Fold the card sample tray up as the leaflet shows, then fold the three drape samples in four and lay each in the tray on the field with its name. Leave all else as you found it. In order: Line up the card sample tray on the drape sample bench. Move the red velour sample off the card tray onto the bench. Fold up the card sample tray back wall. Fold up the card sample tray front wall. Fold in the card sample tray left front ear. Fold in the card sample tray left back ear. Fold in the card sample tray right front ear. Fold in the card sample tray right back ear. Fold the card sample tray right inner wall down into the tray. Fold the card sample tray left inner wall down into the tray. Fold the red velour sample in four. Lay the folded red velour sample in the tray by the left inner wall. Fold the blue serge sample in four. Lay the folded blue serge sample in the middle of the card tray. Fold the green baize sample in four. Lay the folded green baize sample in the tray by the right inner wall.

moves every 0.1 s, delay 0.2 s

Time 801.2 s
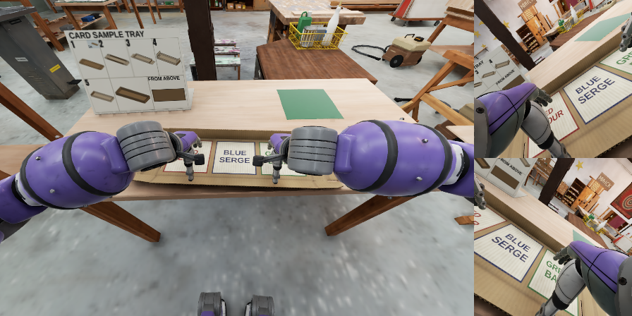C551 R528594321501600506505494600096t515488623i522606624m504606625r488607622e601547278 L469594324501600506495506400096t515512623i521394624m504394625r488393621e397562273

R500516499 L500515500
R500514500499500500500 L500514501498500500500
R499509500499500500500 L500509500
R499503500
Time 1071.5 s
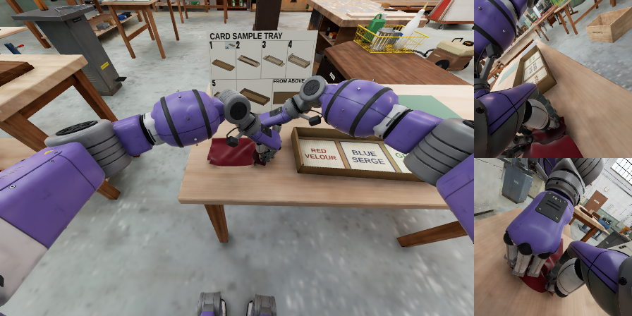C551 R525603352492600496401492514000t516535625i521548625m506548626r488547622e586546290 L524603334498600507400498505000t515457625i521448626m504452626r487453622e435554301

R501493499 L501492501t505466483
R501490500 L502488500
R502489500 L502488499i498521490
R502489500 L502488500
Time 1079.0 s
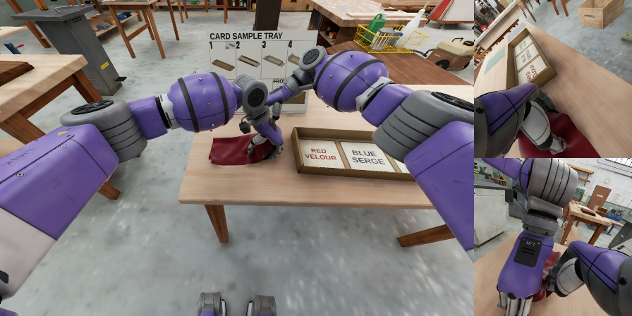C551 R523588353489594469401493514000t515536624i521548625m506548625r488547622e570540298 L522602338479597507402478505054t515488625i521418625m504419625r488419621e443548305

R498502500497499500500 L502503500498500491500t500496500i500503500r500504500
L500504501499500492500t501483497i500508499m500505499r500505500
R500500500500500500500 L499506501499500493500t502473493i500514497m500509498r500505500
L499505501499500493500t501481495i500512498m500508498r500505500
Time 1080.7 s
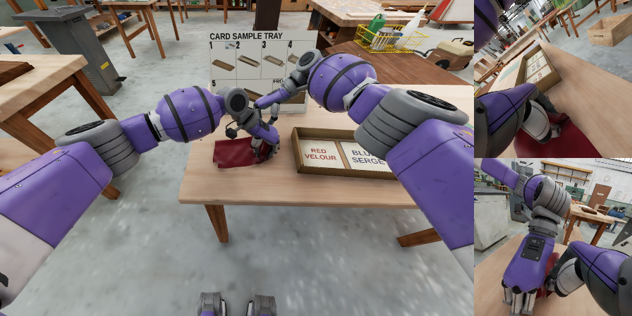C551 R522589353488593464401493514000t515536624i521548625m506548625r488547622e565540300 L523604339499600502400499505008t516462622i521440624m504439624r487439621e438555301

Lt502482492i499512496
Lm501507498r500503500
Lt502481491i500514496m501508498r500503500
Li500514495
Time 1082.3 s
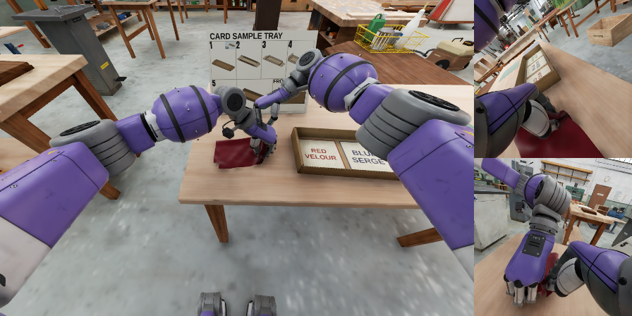C551 R522589353489593466401493513000t515536624i521548625m506548625r488547622e568540299 L521602338499600503400499505000t517458622i521442625m504445625r487448621e435554301

R499501500505500500500e513498497 L499486498502500500500i499518493
R500501500505500500500 L499486497e494490502
R500500500505500500500 L498486497501500500500
R500500500 L498488498t503475488m501508496
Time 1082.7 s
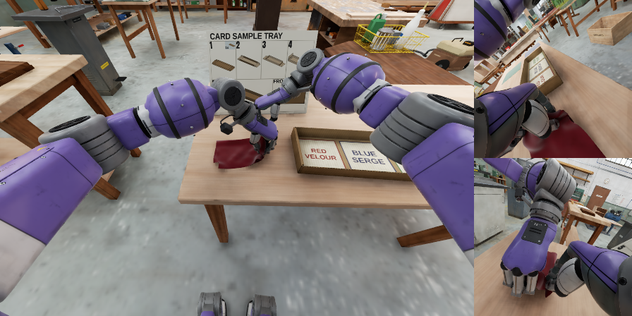C551 R522589354490596473401493513000t515536624i521548625m506548625r488547622e574540297 L521596337500600506400499505000t516458622i520442625m504446625r487448622e433551302

R500501499501500500500 L499495499501500500500r500501500
R500501500 Li501519492m501509496
hold
Lt503475487
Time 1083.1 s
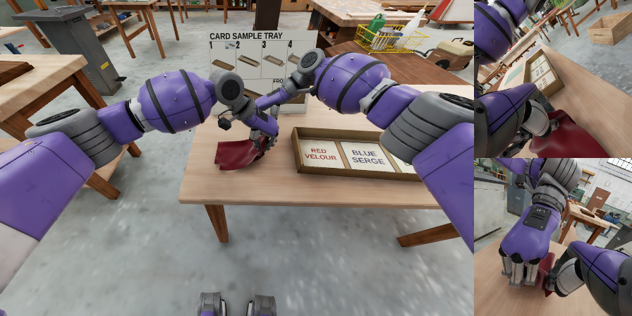C551 R522589354489597477401492513000t515536624i521548625m506548626r488547622e576540296 L520593337500600507400499505000t516458622i519442625m504445625r487449622e432549302

Lt502474487
hold
R503504500501500499500 L502503499
R507512501502501498500 L505508498500500498500
R510517501502501498500 L508512497
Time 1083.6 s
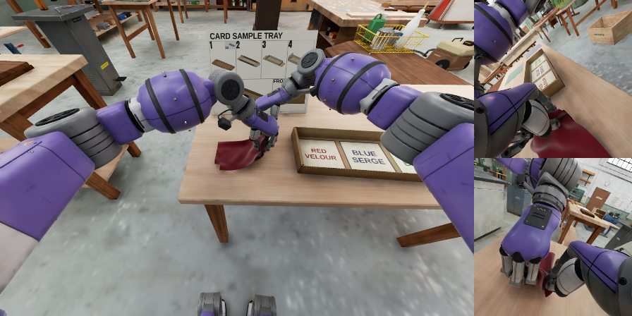C551 R522589354489597477401492513000t515536624i521548625m506548626r488547622e576540296 L520593337500600507400499505000t518458622i523443625m504445625r487449622e432549302

R510518501502500499500 L508513497500500497500
R510517501503500499500 L507512498
R510516500504500498500 L507510498500500497500
R509514499505500498500 L507509498
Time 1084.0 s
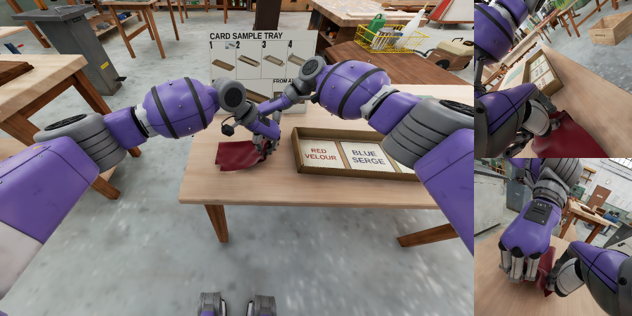C551 R526596354491598480401494514000t516536624i521548625m506548626r488547622e577543295 L523598336503600507400503505000t518458622i523443625m504445625r487448622e434553301

R509515499505500498500 L507509499500500497500
R507511500504500498500 L505506499
R503506500502500499500 L503502499
R501503500
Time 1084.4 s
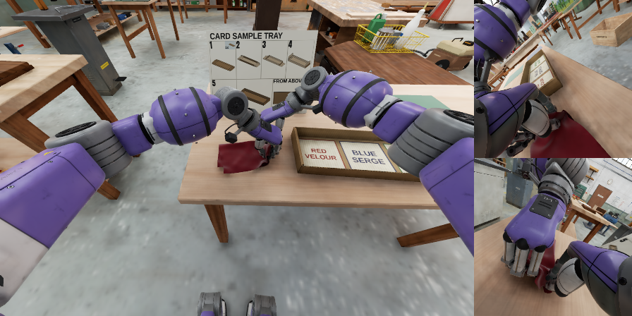C551 R529601354494599485401496513000t516537624i521548625m506548626r488547622e581545293 L526601336506600507400505505000t518458622i523443625m504445625r487447623e435555301

hold
hold
L501498500t501475487i497518492
L502497500500500501500t500487494i497509496m500502498r500497500
L502496500500500502500t498508501i498494500m500489500r500487500
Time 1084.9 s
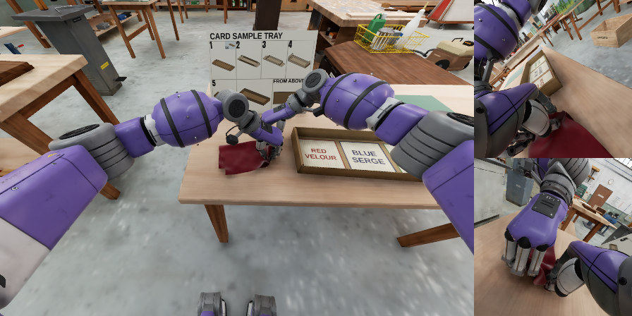C551 R530602354494599487401496513000t515537624i521548625m506548626r488547622e582545293 L527602335506600507400506505000t518458622i523443625m504445625r487446623e435556300

L502495500t498522502i499484500m500482500r500482499
L502495500501500502500t498525502i500482501m500483500r501486499
L501494500t499517501i500488500r501491499
L494486497500500499500t500506500i500496500r501495499
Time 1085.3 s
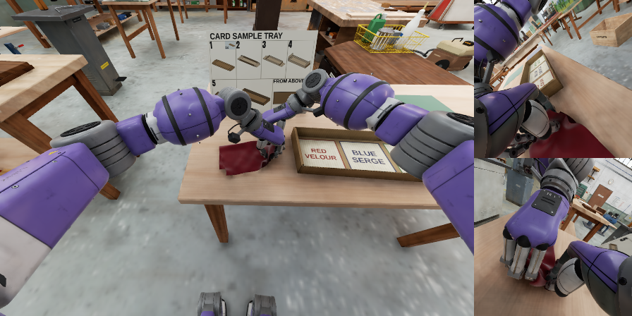C551 R530602354494599487401496513000t515537624i521548625m506548626r488547622e581545293 L527600335505600507400504505024t516471624i521432625m504432625r487432622e437554301

L485476495500500496500
L480471494500500495500t500499500i500501500r500499500
L479472493499500495500
L478485491499500496500e474495492
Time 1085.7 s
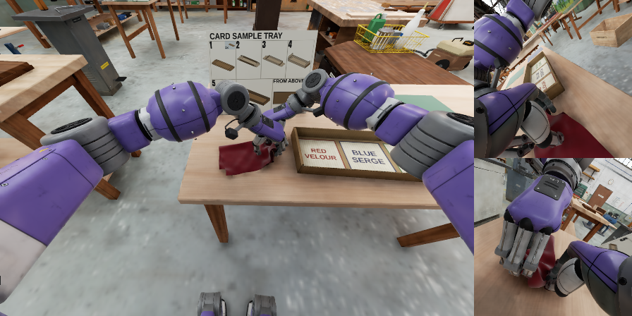C551 R530602354494599487401496513000t515537624i521548625m506548626r488547622e581545293 L524593334507599507400507505041t515481624i521425625m504425625r488425621e430552300

L475497491499500497500
L473504490499500497500
L473504491499500497500
L473504491500500497500
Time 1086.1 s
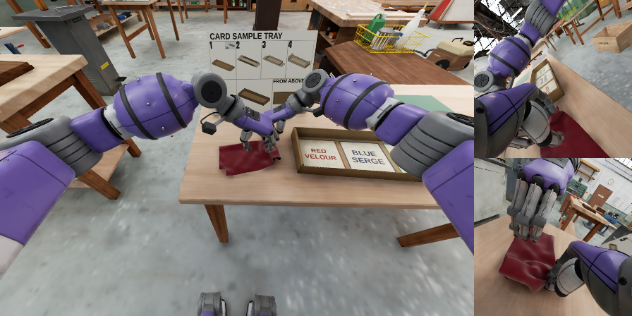C551 R530602354494599487401496513000t515537624i521548625m506548626r488547622e581545293 L516588331512599507401512505040t515481624i521426625m504425625r488425622e421551298

L475504492500500497500
L483503494
hold
hold
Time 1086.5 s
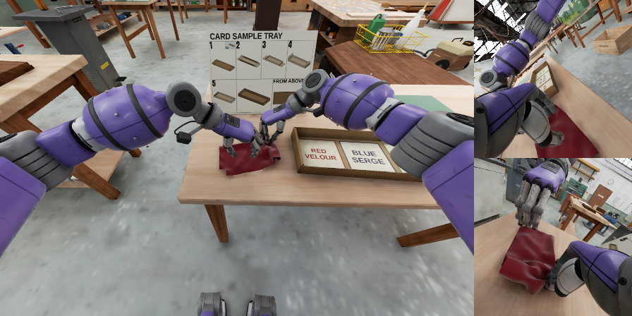C551 R530602354494599487401496513000t515537624i521548625m506548626r488547622e582545293 L504589327517598507402517504040t515481624i521426625m504425625r488425622e409553290

hold
hold
hold
hold
